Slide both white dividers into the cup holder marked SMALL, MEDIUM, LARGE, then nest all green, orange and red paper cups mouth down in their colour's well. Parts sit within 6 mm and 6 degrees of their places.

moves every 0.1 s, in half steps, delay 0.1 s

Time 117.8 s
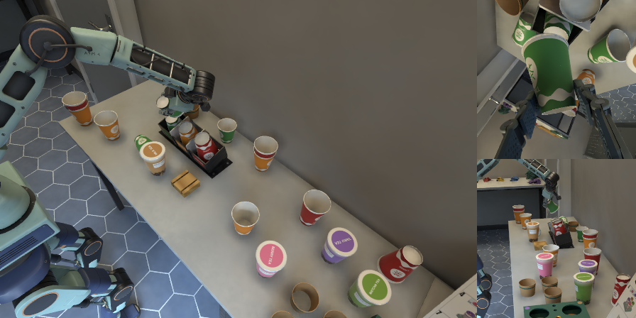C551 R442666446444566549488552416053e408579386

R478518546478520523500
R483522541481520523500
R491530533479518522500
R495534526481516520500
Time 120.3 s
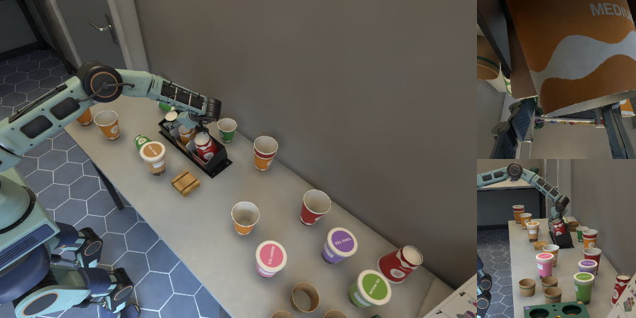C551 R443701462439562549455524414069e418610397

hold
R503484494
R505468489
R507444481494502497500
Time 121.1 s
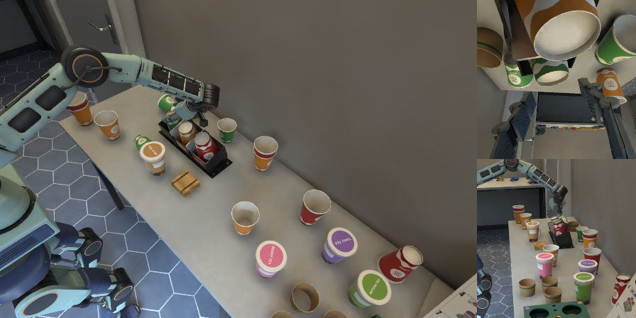C551 R444687457443569546454519413069e412596396

R470474491468508481503
R464480491470508479500
R462484494471510478503
R459488494471510478500
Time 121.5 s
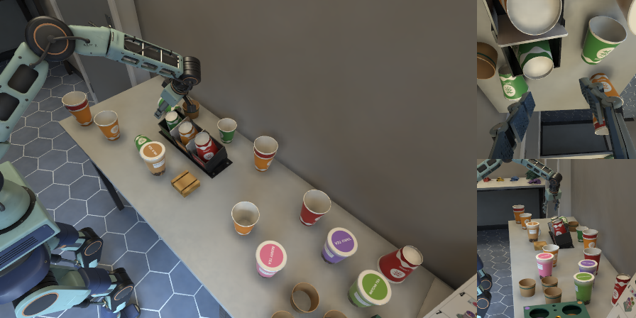C551 R437681455459586530449505414072e391580400

R457492495471510478504
R456496497471510478500
R455498498471510478500
R456504497473510477500
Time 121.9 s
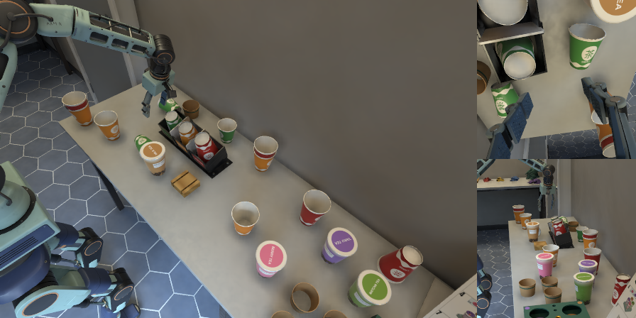C551 R428679454474596515443497418078e378575402

R456508497474512475505e413504522
R455512495474512475500
R457516495474512475500
R460524495475512474500
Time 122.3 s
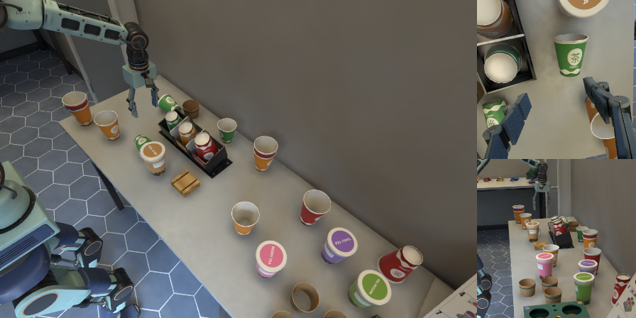C551 R419680453493600497435493424083e360576406

R463528495477512472500
R466536495477510472500
R472544495478510474504
R479554493478512474500
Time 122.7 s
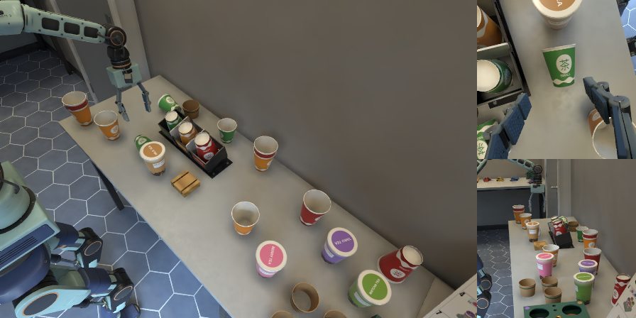C551 R410688452514596476426494433083e340587413

R486560492481510474500
R493558493485506481497
R500544494491504489500
R504526496
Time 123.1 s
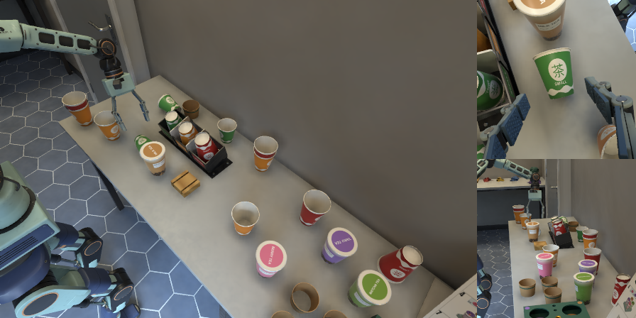C551 R408700450528588462421498438084e333601418

hold
hold
hold
hold
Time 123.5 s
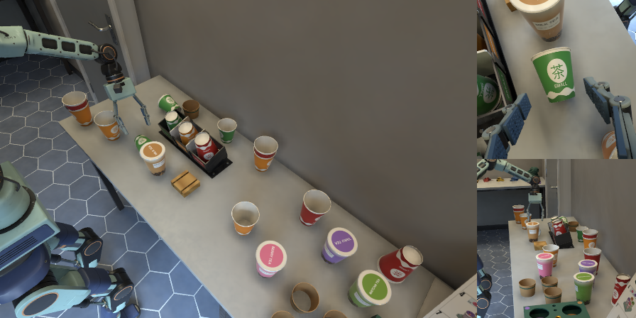C551 R408702450528588462421499439084e334602419

hold
R503516497
R508536494
R512556490
R512566487e503540514
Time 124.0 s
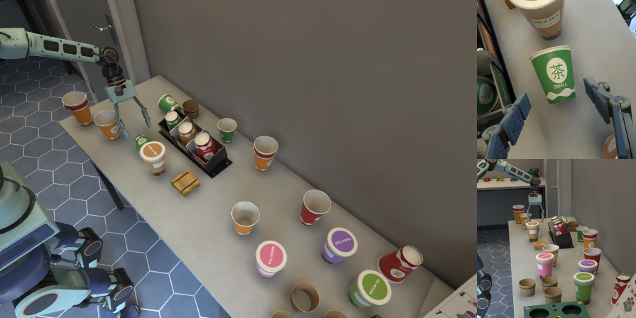C551 R409707449528588462421499439084e335606420

R510564487
R508552491
R506532494
R503516497501500499469
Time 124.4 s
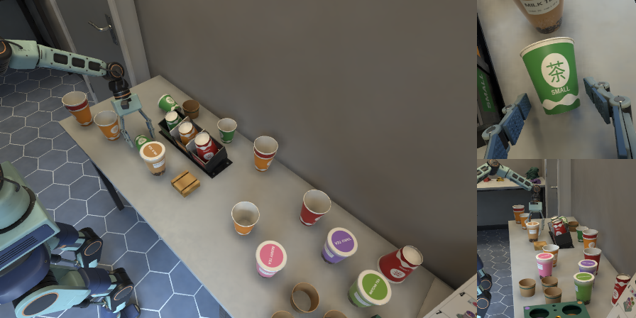C551 R411720446528588461421498439084e336612422

R500510497
hold
R500502500
hold
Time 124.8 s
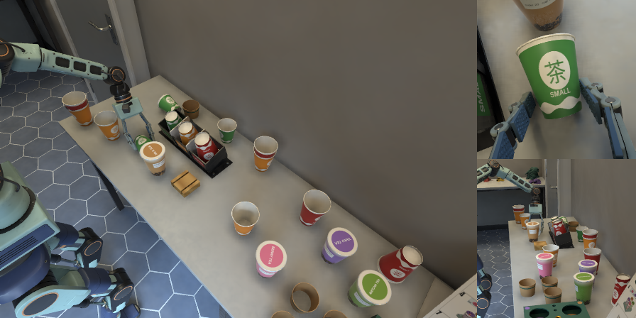C551 R412721446529588462421499439062e336613423

hold
hold
hold
hold
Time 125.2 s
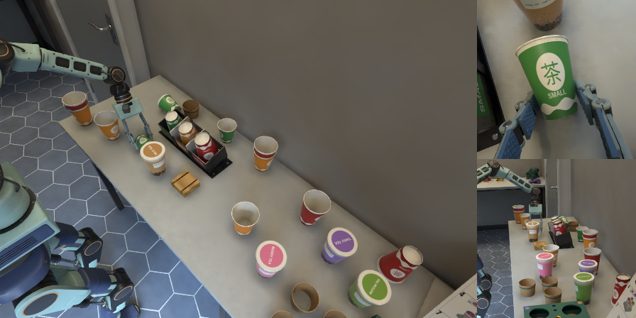C551 R412721446529588462421499439054e335613422

R500490500
R500476500499498501500
R503462500493486502500
R504454501489472503500
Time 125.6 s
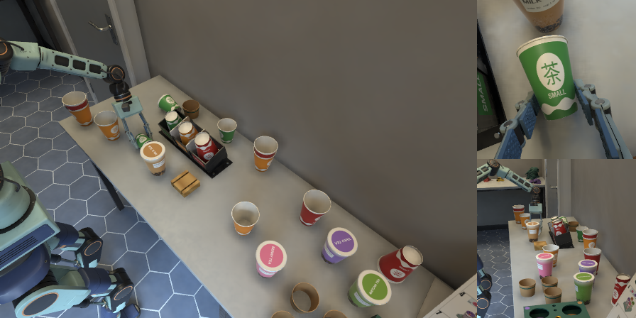C551 R412718446529588462422498437054e335610422

R504450501486466503500
R506452500486466503500
R506456503483466503500
R507460504482466505500
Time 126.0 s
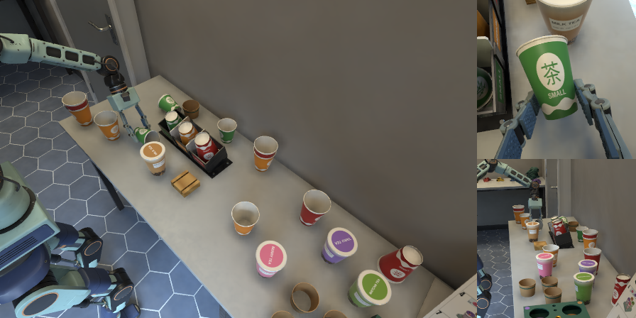C551 R413709446535585461438490422053e333605420

R509462503482466505500
R510462504483468503500
R509466505483468503500
R509468505480468503500
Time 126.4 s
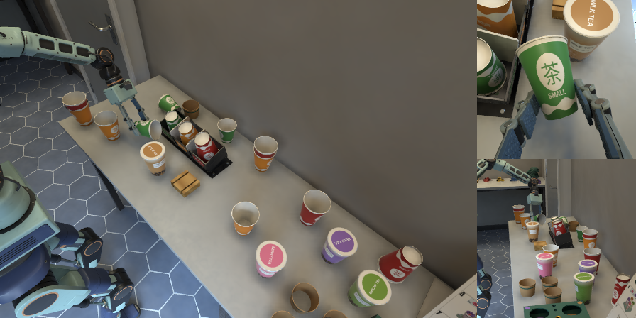C551 R415699447543581460463476410054e332600417

R510468504479468505500
R510468504479468505500
R510472504479470505500
R510472504479470505500
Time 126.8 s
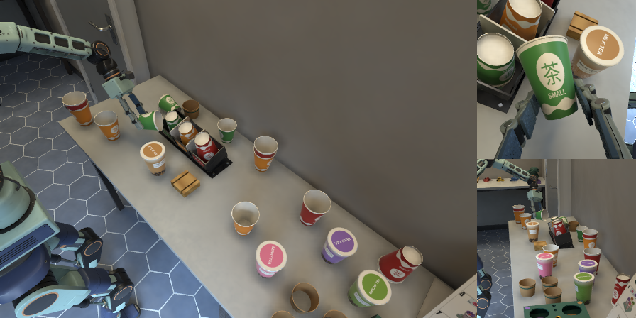C551 R417692448550577460487461409054e332597416

R513472504477470503500
R513474504477470503500
R513476507476472505500
R513476507476472505500
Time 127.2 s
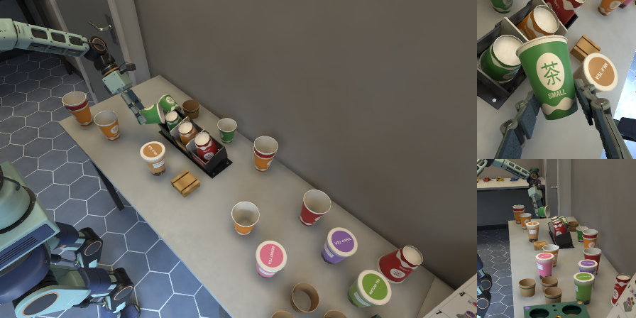C551 R419686449556572459509446417054e333595415

R511478505476472505500
R513478504475472503500
R513480504475474503500
R514480505473474505500e499504501
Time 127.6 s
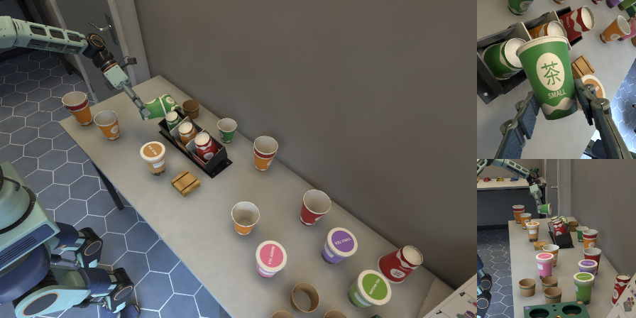C551 R422681450562566459528432432054e333594415

R513480507473474505500
R511482505473474505500
R513484504473476505500
R513484504473476505500
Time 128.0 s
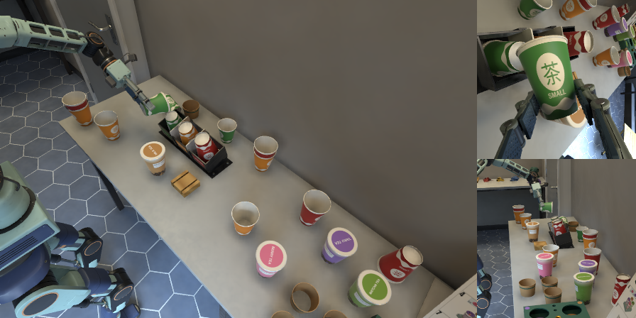C551 R425677452567561458542422454054e334594415

R513484507470476505500
R513486507470476505500
R513488507470476505500
R511488505472478503500
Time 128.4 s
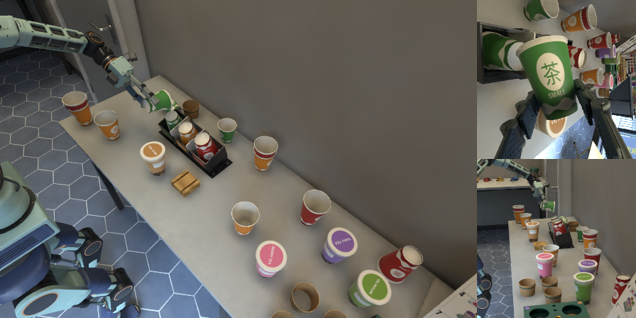C551 R428674453572556458551417477054e335595416

R513488504469478504500
R513490504468480505500
R513492507469480506500
R513492507470480505500
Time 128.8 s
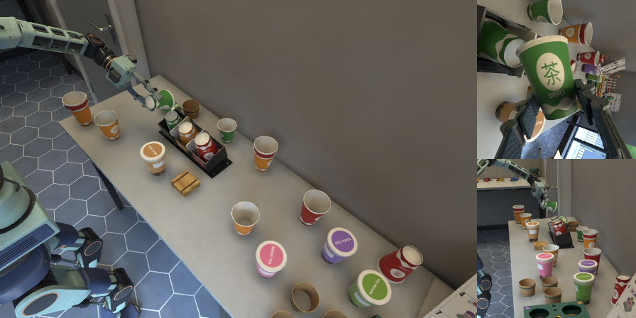C551 R431671454577548458557418509054e337596417

R511492505469480504500
R510494504468482505500
R510496504468484505500
R511498505466482504500
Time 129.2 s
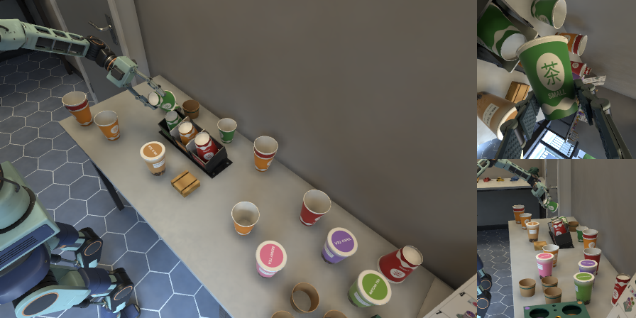C551 R433670455581542459557426536054e338597418

R510500507466482504500
R509500505468484505500
R510502504468486505500
R510506504465486505500
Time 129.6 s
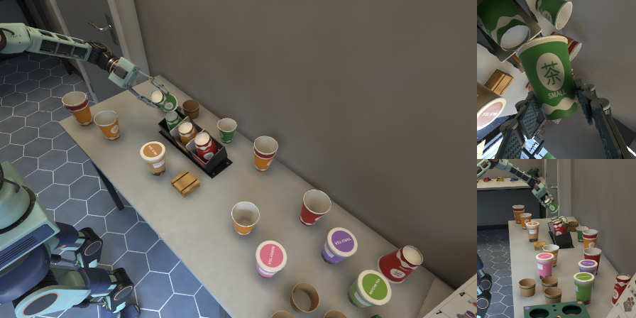C551 R435670456584535459553441560054e339600419

R509510503465486505500
R507510504466486504500
R506512503466488504500
R504518504468490505500
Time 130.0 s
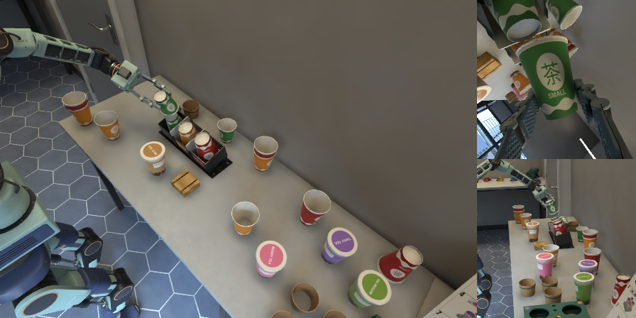C551 R437671457587528460549459577054e340603420

R504520504475492503500
R504520501486494500500
R501512501
R501506501499500501500
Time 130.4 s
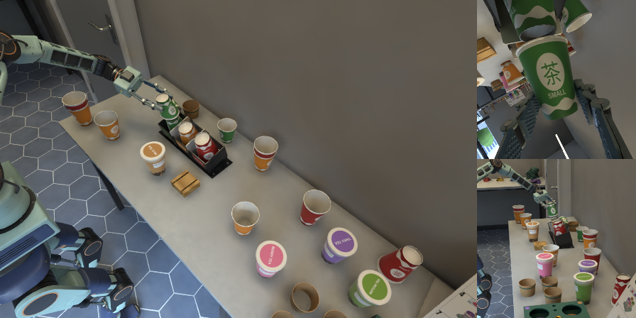C551 R438676458589523460545476586054e341609422

hold
R500500500
hold
hold
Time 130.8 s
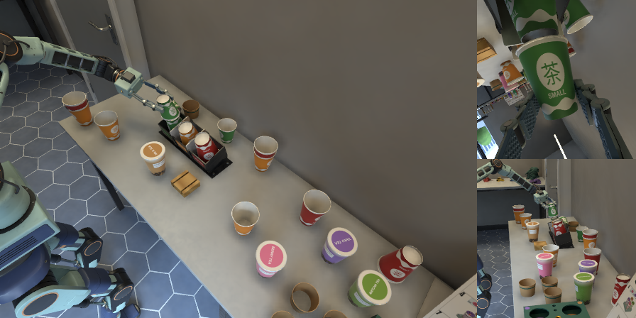C551 R438676458589523460545476586054e341609422

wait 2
R499498501
hold
R500500500
hold
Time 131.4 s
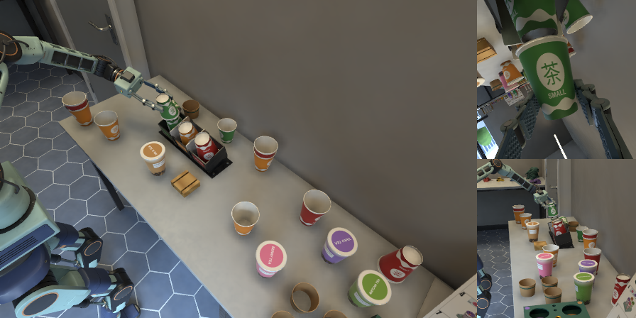C551 R438676458589523460545476586054e341609422

R501510501500504500500
R504530507501510501500
R509556511503512503500
R514580514503508503500
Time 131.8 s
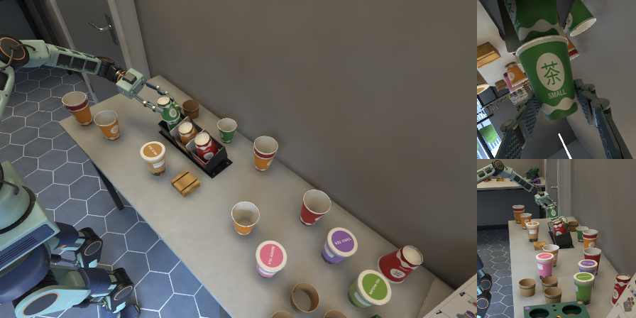C551 R439682459586525455550476583054e346616425

R516584515501504501505
R513572515
R509550511
R506528506
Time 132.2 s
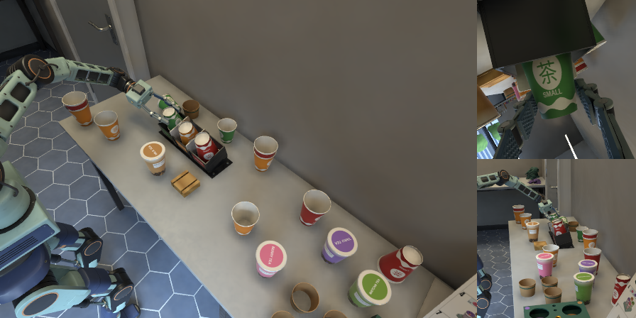C551 R442697462585525453552476582059e353632427

R501512501
R501508501
R501506501500500500512
hold
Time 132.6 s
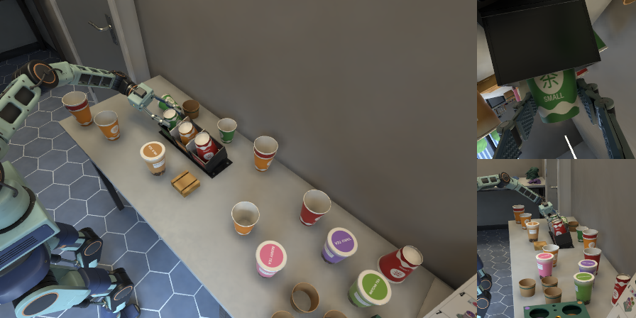C551 R442699462585525453552475582060e353633427

hold
R500500500
hold
hold
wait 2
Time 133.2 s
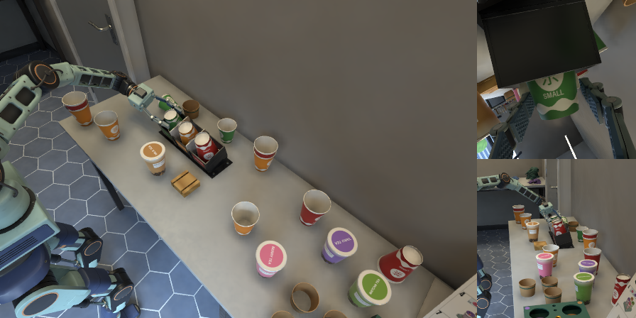C551 R442700463585525453552476582072e354634427

R492484500
R480466500
R466448501499494501500
R452442501496486502504
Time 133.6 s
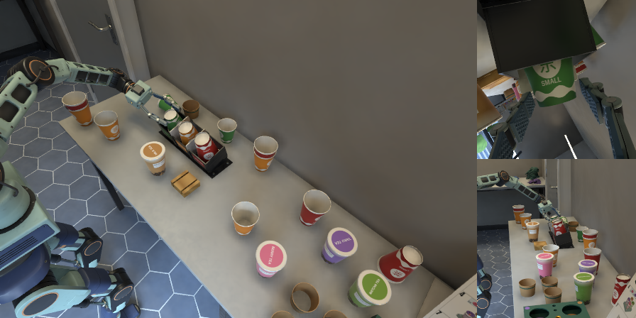C551 R438693463586525455551476583072e349626427

R431458495494478503500e413424478
R409480485493470504503
R395492480490468504500
R392498477492472503505
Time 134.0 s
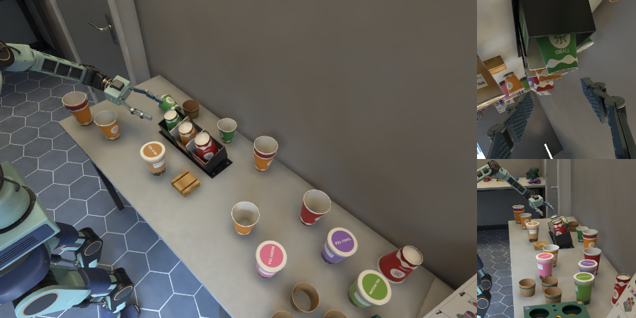C551 R420687460593526473532482593076e328610420

R391504479492474503500
R393506478492474503505
R393508478493476504500
R392510477493476504504
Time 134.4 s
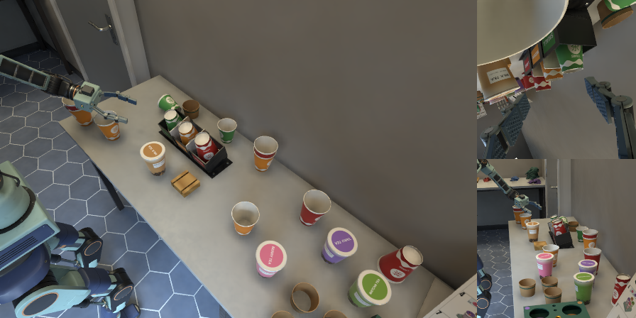C551 R399688456596527489514487598086e314603411

R391512479493474504500
R393514478492476503504
R392518477492476503500e446490446
R393522478493474504500
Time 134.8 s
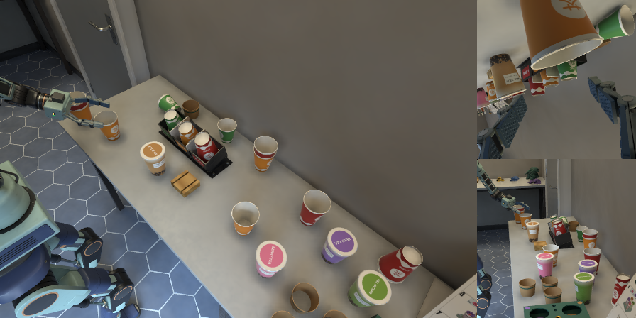C551 R375691452595530507495493600095e302597400

R395528480493470504500
R402534481492468503500
R418544485490468504500
R443546493490470504505
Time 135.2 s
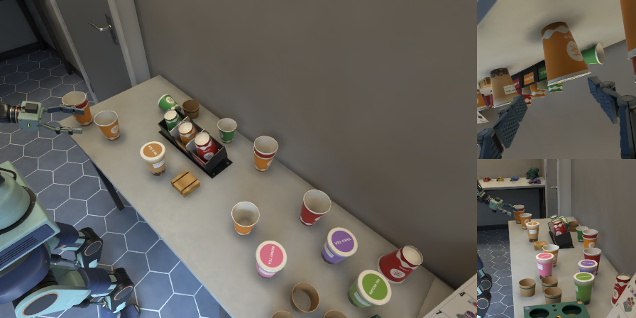C551 R350699447589534530469499595095e289596386

R477538501493478504500
R502524507497490503500
R509512505499498501497
hold
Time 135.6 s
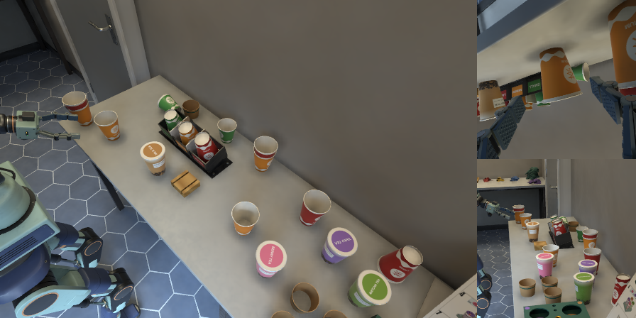C551 R348704448585537537459501591100e287598384

hold
hold
hold
hold
R516506507
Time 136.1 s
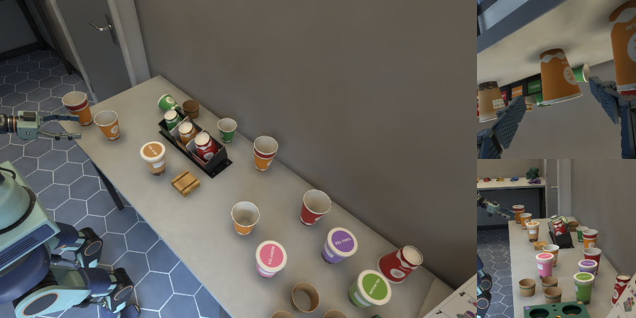C551 R348705448585537537459501591097e287599385

R531514516
R550524523
R564532528501498501500
R573534531
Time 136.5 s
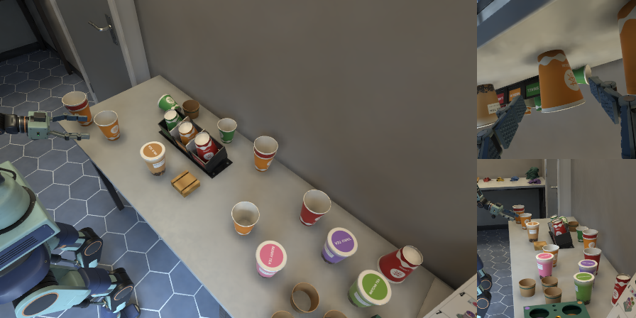C551 R359710453585537537459501591097e288604390

R571532532
R559526528e506538525
R546520522e505532518
R529512513e505520513
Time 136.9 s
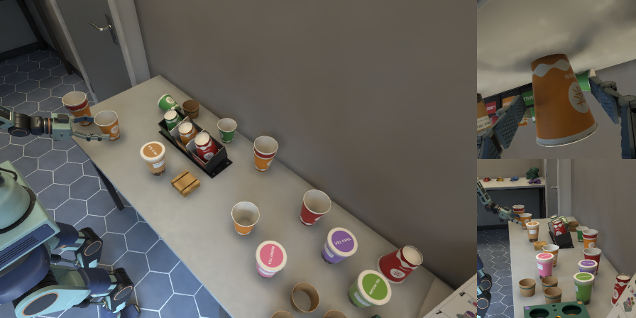C551 R372716458585537538459501591097e290612396

R516508507500498500467e504508507
R507502504e502508504
R504502501500500500500
R501500501
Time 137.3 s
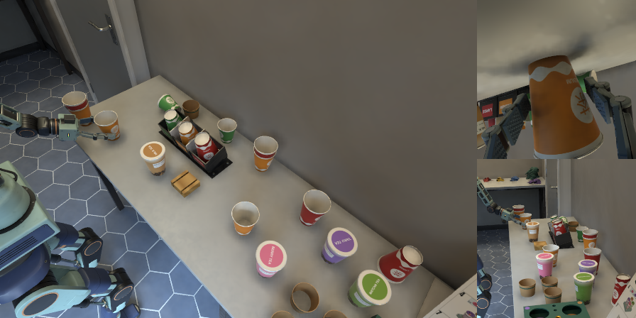C551 R375717459585537538459501591078e291614397

hold
hold
hold
R500490500
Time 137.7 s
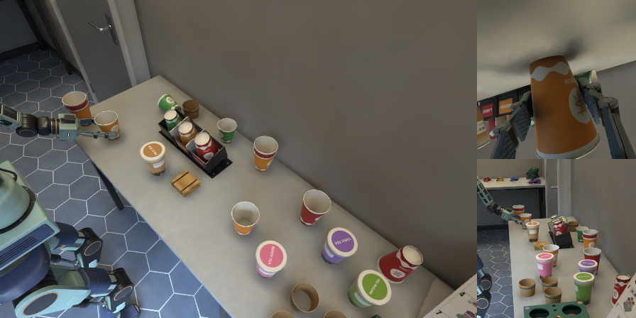C551 R375717459585537538459501591066e291614397

R500478500500500503500
R503476503495500514500
R507482501489502529500
R513486504488502536500
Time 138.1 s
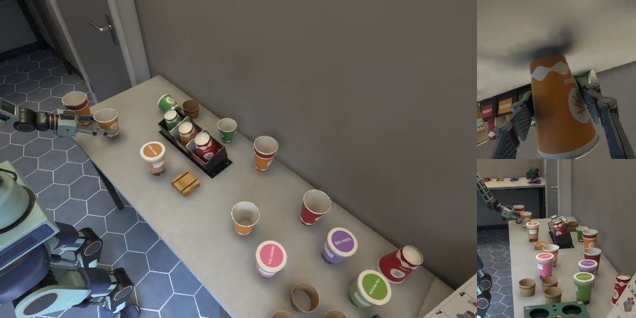C551 R375712460580548536459500591065e296602398

R514490505488502536500
R517494505487502537500
R520496505487502537500
R523498508487504537500
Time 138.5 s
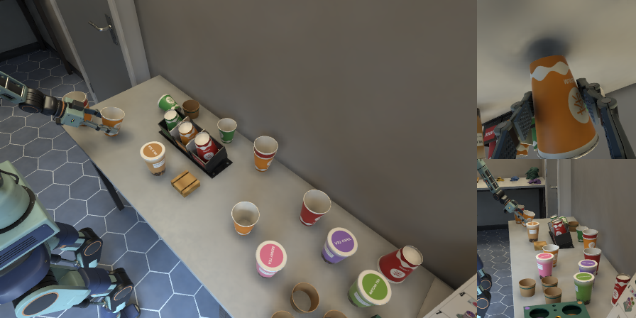C551 R379711461564571529461497592064e314585401

R520500508487504537500
R521500509487502537500
R521502509487502537500
R523502508485504536500
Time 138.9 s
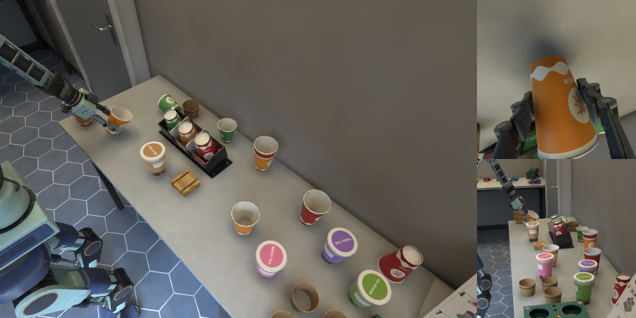C551 R383711462543588520464496593064e344574404

R523504508485504536500
R521506507487502537500
R521508507485504539500
R519510507484504537500
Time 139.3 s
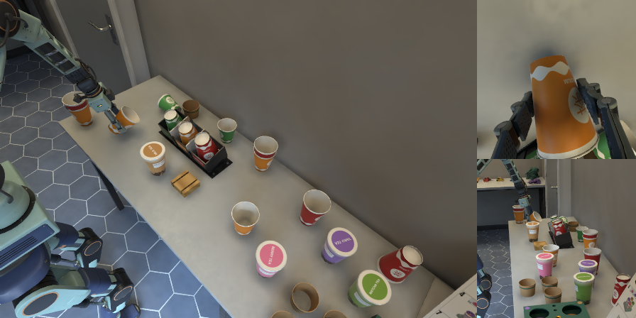C551 R387712464521597511467497594064e368573403

R516514507484504537500
R514516505485504539500
R511516503487504537500
R507518501488502533500
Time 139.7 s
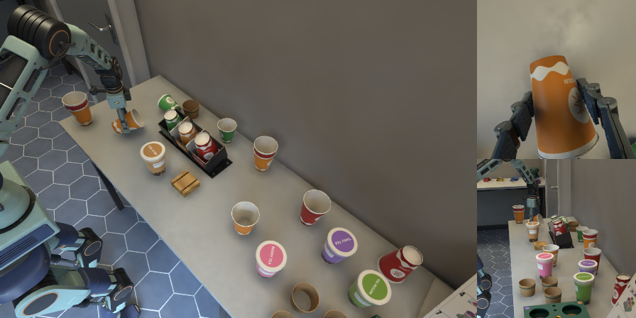C551 R391715465491600498471499596064e398586401

R503522500489502526500
R500522500493502516500
R500518500
hold
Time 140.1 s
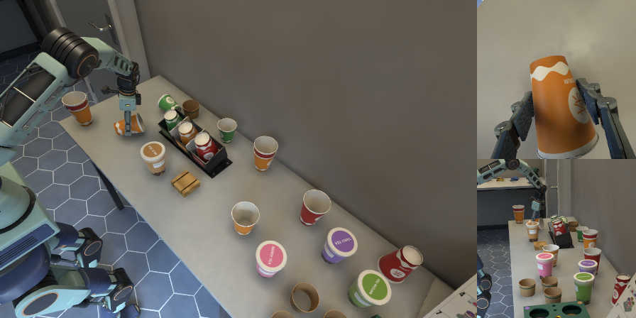C551 R391719466478597493472500596064e405595402

hold
hold
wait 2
R500500500499500499525
R500498500500500497500
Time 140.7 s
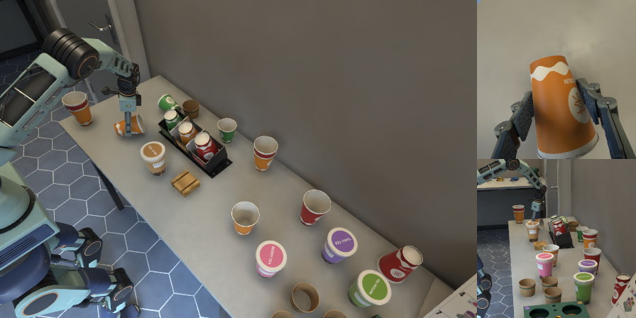C551 R392719465478597494473500596064e404595402

R497500500503500491500
R496500499505500486500
R493500499508500477500
R493500496508500469500
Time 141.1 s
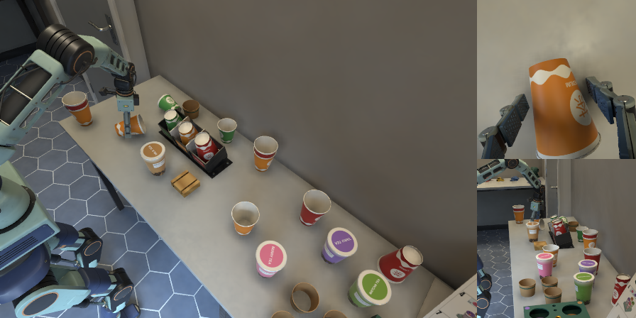C551 R391719465486599496473500596089e399590403

R491500497509500464500
R491500497509500464500
R491500497511500466500
R491502497511500466503
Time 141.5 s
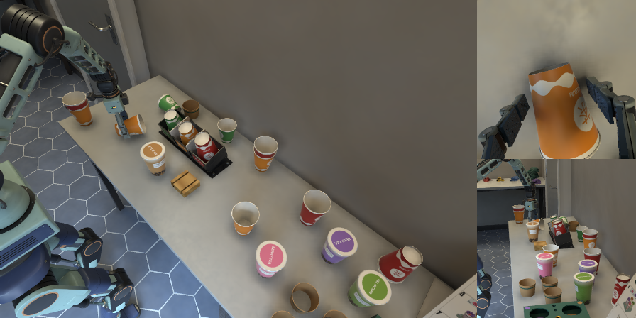C551 R389719465509600502473501596089e384583406

R491502497509500464500
R491502497509500464496
R491502497509500464500
R491504497509500464493
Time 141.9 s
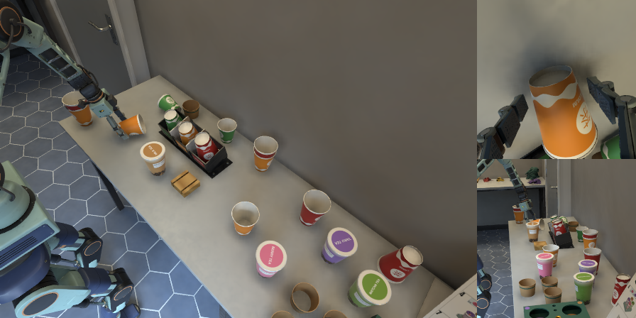C551 R388720464534594509473501596092e360580410

R492504500509500464500
R491506497509500464500e368548499
R491506497509500464500
R493506499511500466500
